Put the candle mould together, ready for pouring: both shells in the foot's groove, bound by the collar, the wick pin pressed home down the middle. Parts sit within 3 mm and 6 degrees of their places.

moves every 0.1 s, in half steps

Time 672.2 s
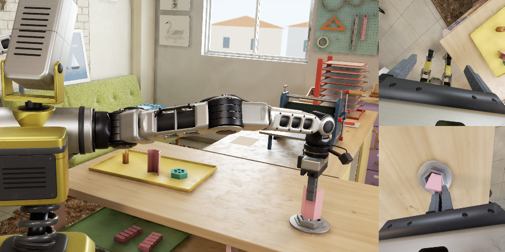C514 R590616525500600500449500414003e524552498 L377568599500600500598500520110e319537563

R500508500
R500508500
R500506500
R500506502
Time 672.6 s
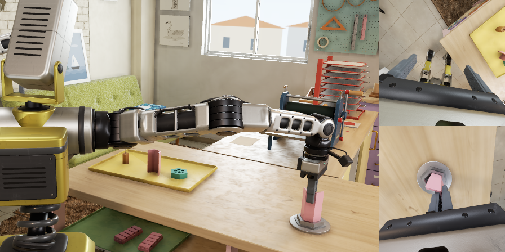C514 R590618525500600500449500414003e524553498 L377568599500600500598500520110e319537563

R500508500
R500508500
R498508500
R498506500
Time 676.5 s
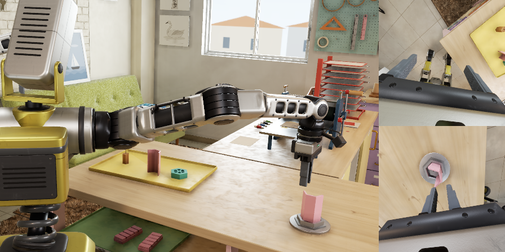C514 R584606530500600500449500414022e521545496 L377568599500600500598500520110e319537563

R429486554500502500503
R424492559500504500500
R425498562
R425500564502504502500
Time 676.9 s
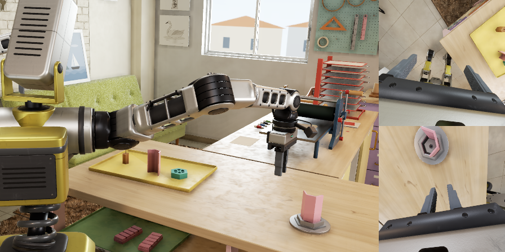C514 R570604540501600499448500415025e516538494 L377568599500600500598500520110e319537563

R425498564
R425500564
R424502566500504500503
R424500566e504490521
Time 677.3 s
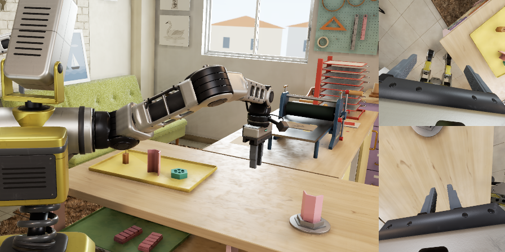C514 R552604556501600500446500416028e515534496 L377568599500600500598500520110e319537563

R424500566502502502500
R423500563502502502500
R423500563500504500500
R423500563500504500500
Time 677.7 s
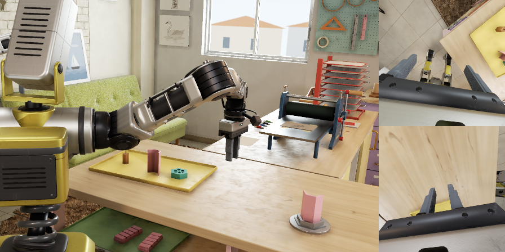C514 R535603570500600500444500417028e516531503 L377568599500600500598500520110e319537563

R425500564
R425500564502502502500
R423500563502504502500
R423500563500504500500
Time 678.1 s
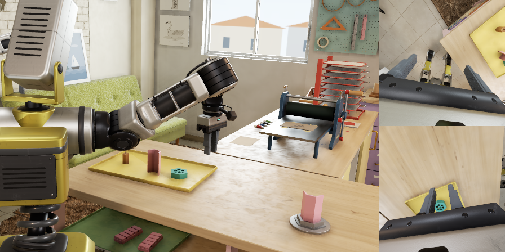C514 R519603584500600500442500419028e519531514 L377568599500600500598500520110e319537563

R423500561500504500500
R425500562
R425500564502502500500
R425502564502504500500
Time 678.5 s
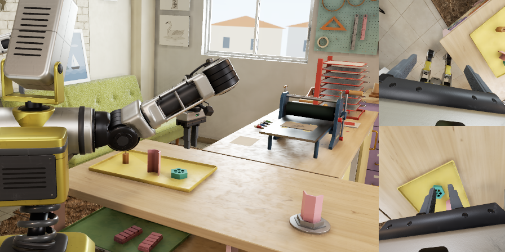C514 R502603598500600500440500420028e521533530 L377568599500600500598500520110e319537563

R425502564e486500583
R427500564e472486584
R426500566e460476583
R426502566
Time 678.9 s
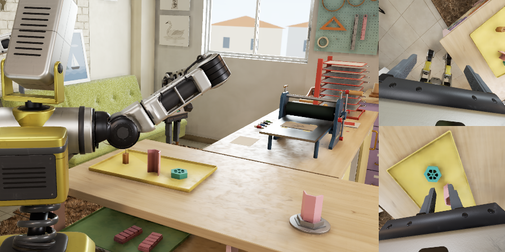C514 R486604611500600500439500421028e516531548 L377568599500600500598500520110e319537563

R429508562
R447524546
R470536526
R489534512
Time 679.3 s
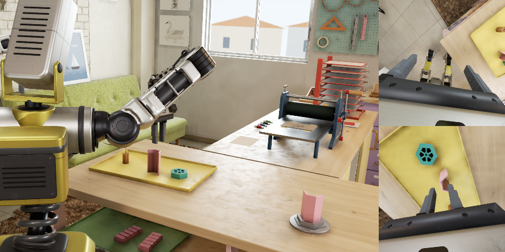C514 R474609621500600500439500421028e507528562 L377568599500600500598500520110e319537563

R499524504
R502512500
hold
hold
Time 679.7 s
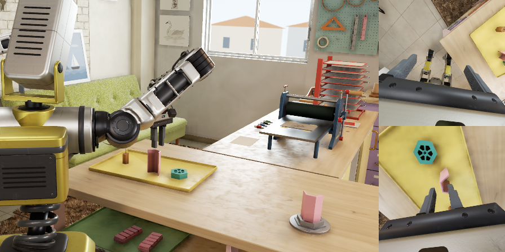C514 R474612621500600500439500421028e506529563 L377568599500600500598500520110e319537563

R502502500
R502506500
R500510500
R500514500500500500497
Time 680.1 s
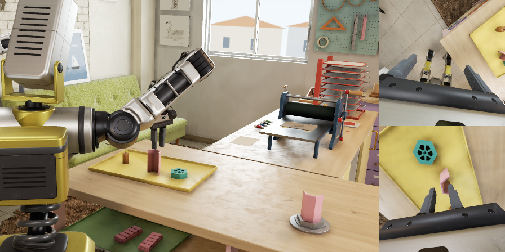C514 R474613622500600500439500421028e506530563 L377568599500600500598500520110e319537563

R500520500
R500526502
R500528502
R500526500500500500497
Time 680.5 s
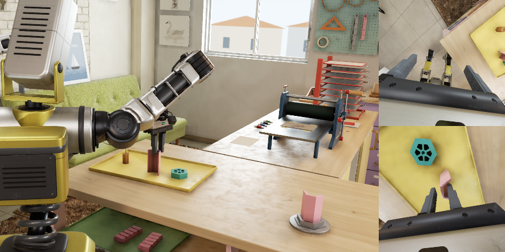C514 R474619622500600500439500421022e506531565 L377568599500600500598500520110e319537563

R500522500
R500518500
R500512500
R500508500
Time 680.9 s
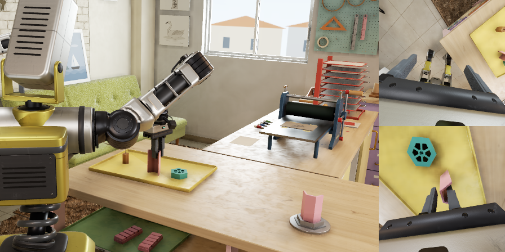C514 R474622622500600500439500421022e506532567 L377568599500600500598500520110e319537563

hold
hold
R500498500500500500495
hold
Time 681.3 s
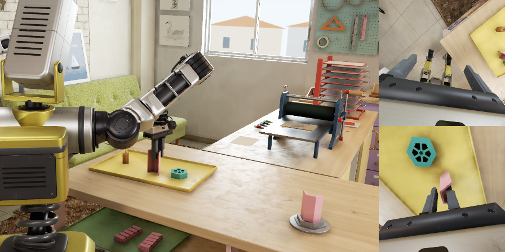C514 R474622622500600500439500421017e506532567 L377568599500600500598500520110e319537563

R500500500500500500495
R500500500500500500495
R500500500500500500495
R500500500500500500496
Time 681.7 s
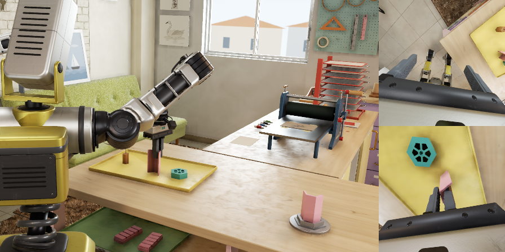C514 R474622622500600500439500421007e506532567 L377568599500600500598500520110e319537563

hold
R500500500500500500497
hold
hold
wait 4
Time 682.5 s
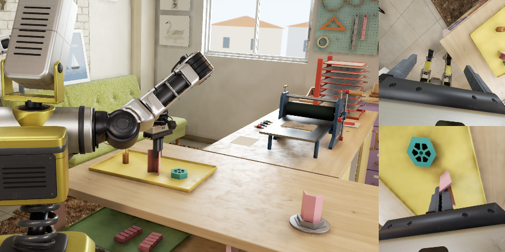C514 R474622622500600500439500421003e506532567 L377568599500600500598500520110e319537563

R500492500
R502482498
R502466500
R502450498
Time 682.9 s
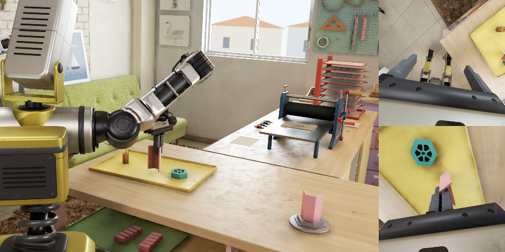C514 R475617622500600500439500421003e506531565 L377568599500600500598500520110e319537563

R517438489
R536438477
R557460463
R569486454498498500500
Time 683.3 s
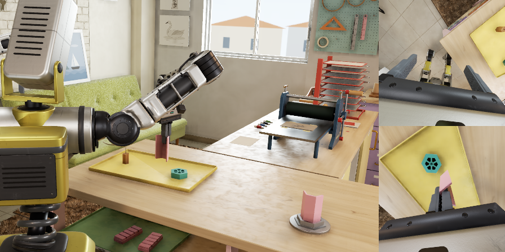C514 R484607616500600501439500421003e512530555 L377568599500600500598500520110e319537563

R575500449498496500500
R577504447
R577504447498498498500e532522429
R576504449498496498500e517506432
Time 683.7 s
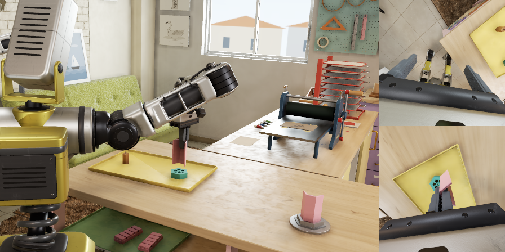C514 R500607605499600500441500419003e522537539 L377568599500600500598500520110e319537563

R576504449e506492434
R577504447500498500500
R577504447500498500500
R576502449498496498500
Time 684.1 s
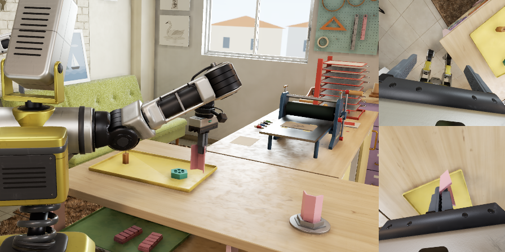C514 R516608593499600501443500418003e523535525 L377568599500600500598500520110e319537563

R575500449498496498500
R575500447
R577502447500498500500
R578502449
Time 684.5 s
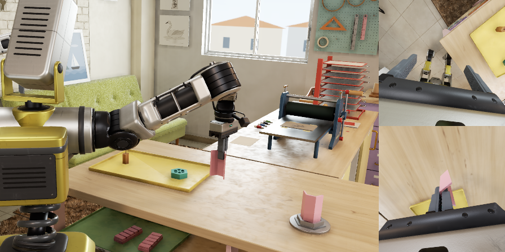C514 R533608582499600501445500417003e521534514 L377568599500600500598500520110e319537563

R578500449498498500500
R576500449498496498500
R576502449500496498500
R576504449
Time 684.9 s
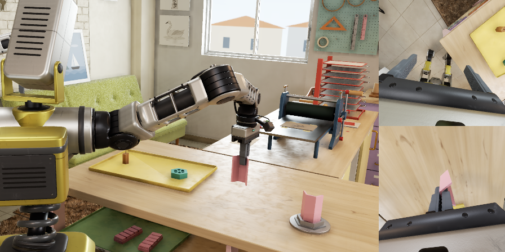C514 R550609571500600501447500415003e520535508 L377568599500600500598500520110e319537563

R576504449500498500500
R574502451498496500500
R574502451
R576504449500498498500
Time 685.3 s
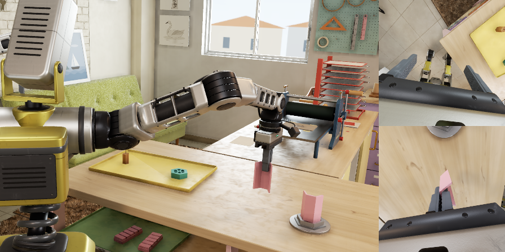C514 R566609560499600500448500414003e521538506 L377568599500600500598500520110e319537563

R576504449500498498500
R576504449
R576506451
R576508453
